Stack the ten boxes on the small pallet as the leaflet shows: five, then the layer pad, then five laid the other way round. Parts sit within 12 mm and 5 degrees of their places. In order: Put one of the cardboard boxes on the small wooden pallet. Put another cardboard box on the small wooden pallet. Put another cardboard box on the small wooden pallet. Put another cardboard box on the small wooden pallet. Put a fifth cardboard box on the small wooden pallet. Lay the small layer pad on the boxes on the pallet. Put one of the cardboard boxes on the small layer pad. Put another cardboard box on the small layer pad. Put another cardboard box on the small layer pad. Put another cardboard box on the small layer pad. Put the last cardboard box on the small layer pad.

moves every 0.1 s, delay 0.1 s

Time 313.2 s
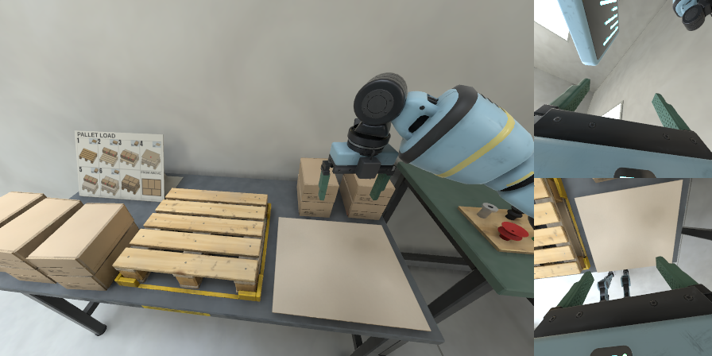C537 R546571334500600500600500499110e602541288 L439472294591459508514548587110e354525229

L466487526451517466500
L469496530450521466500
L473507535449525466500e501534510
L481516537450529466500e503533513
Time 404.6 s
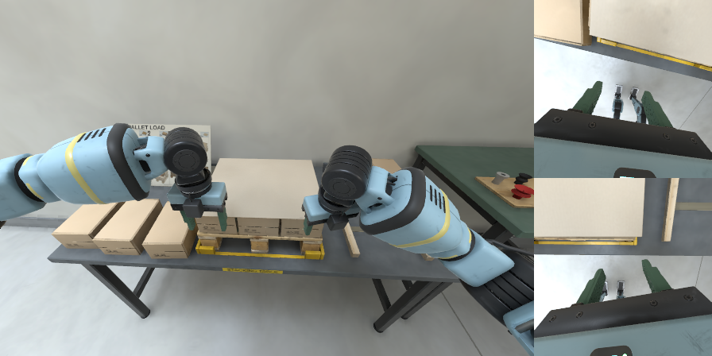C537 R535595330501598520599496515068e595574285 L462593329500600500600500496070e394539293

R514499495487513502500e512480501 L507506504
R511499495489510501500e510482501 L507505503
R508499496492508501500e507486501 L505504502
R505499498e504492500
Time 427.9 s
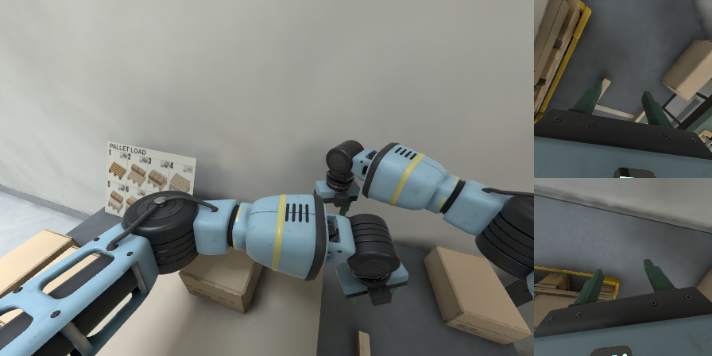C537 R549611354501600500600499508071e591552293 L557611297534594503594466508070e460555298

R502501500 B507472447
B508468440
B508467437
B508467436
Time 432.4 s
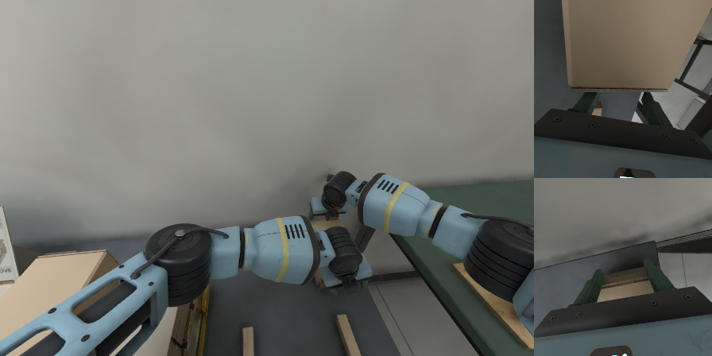C537 R549632370498595530600499509071e591562291 L556637312534594503594466509070e464569294

R501513497483500498500
R500512497485500498500 L500500501
R500513497488501497500 L500500502
R500513495493501498500 L500500506
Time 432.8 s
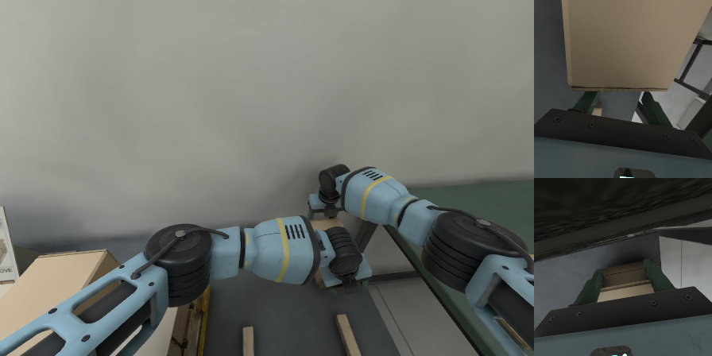C537 R549634370499600507600501509071e575563295 L556637312534594503594466509070e464570295

R501512491497500498500 L500500510
R501512487 L500501511
R502512487 L500500510
R501512488 L499500511
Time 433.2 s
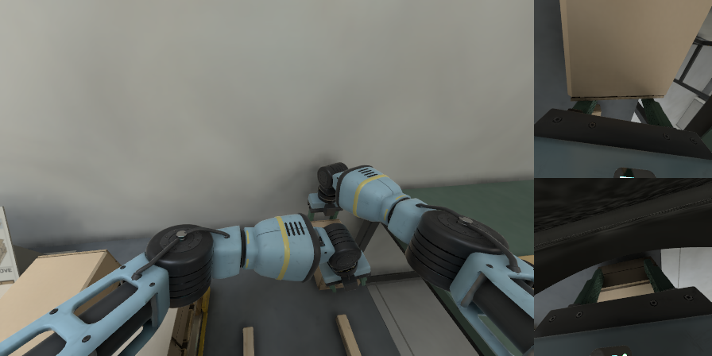C537 R549634367499600501600501509071e574563295 L556637314534594502594466510071e465570294

hold
hold
R500503489 L498495511
R498492487 L497489509
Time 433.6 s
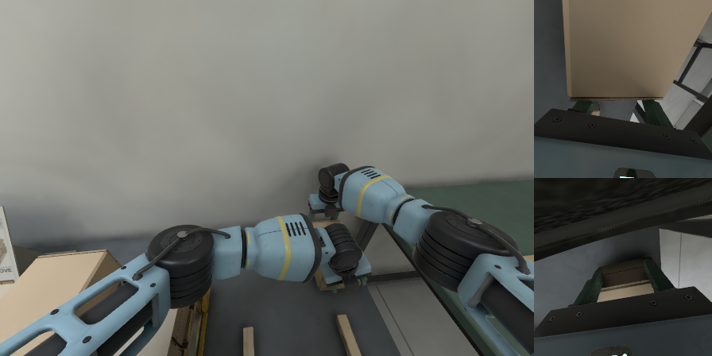C537 R550634367499600501600501509071e575563295 L557637314534594502593466511071e465570294

R492476483499498498500e523486498 L493475505502501500500e489483509
R484463476499496499500e527479498 L488463498502499500500e484476513
R479459469498495499500 L485458491502498501500
R477460465498495499500 L484458487501497501500
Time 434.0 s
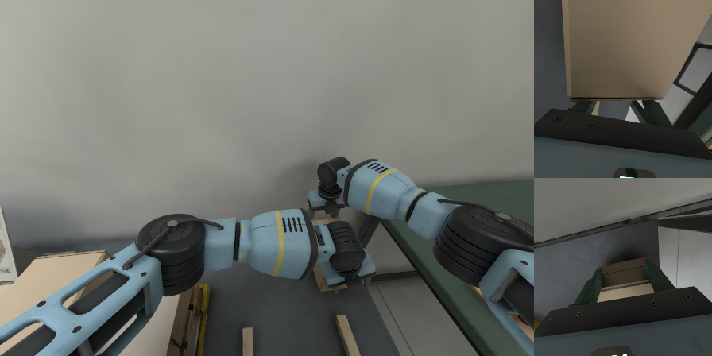C537 R546625362500600502599500511071e582558294 L555629310535594504593465513071e461564297

R476459464498494499500 L484457486500497501500
R476459464498494499500 L483457486500497501500e484475509
R476458464498495499500e508480499 L483456486501497501500e486473508
R476459463498494499500e505479500 L483457485501497501500e489475505
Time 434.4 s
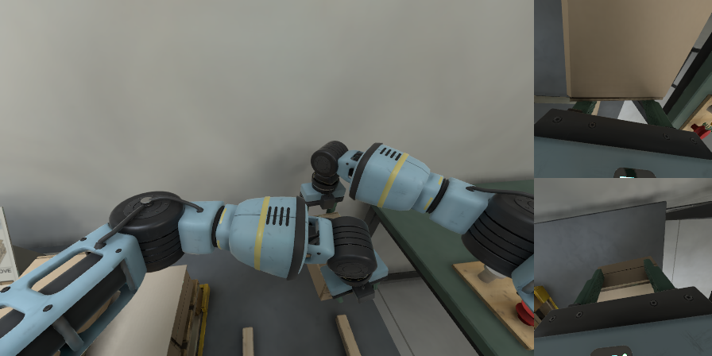C537 R537608350500600502598500519071e589550293 L549611299534594507591465521071e454555301

R476458463498494499500e501479500 L484456485500496501500e489475504
R477460464498494499500e499481501 L484458486500497501500e491476503
R481466468498495500500e498484501 L486464490500497501500e492479502
R486475473498496499500 L489473495
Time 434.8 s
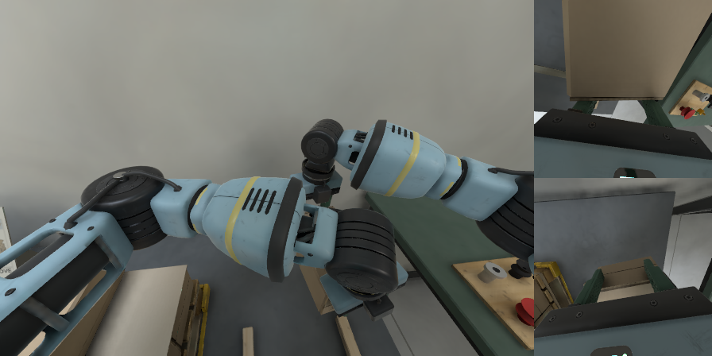C537 R525588337500600502596500528071e589540294 L542591286533594510589465529071e450543303

R492484482 L493484503501500500500
L496494508
hold
hold
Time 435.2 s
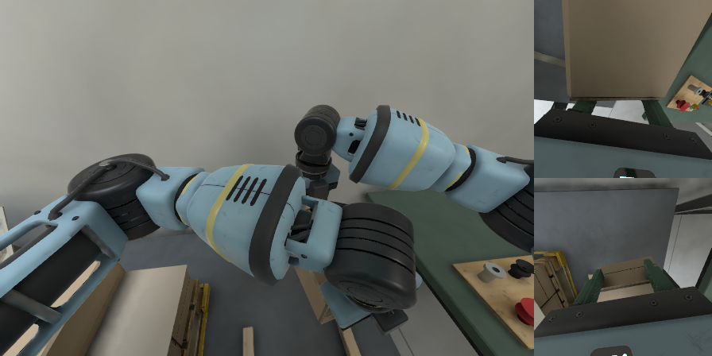C537 R523584333500600501595499530071e588539294 L541587283533594511589465531071e450541303

hold
hold
B499502500
B498505499
B498508498
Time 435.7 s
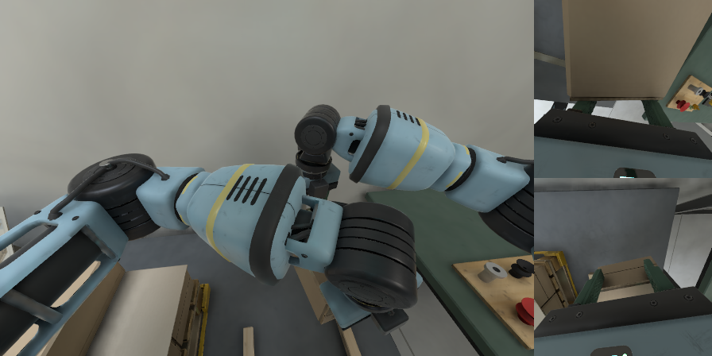C537 R522584333500600501595500530071e588539294 L540587283533594511589466531071e450541303

B497512497
B496515497
B494518496
B493521495
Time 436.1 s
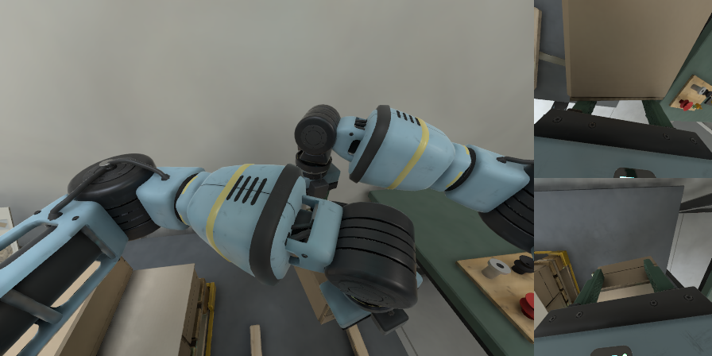C537 R522584333500600501595500530071e588539294 L540587283533594511589465531071e450541303

B493524495
B493526495
B492529494
B491531493
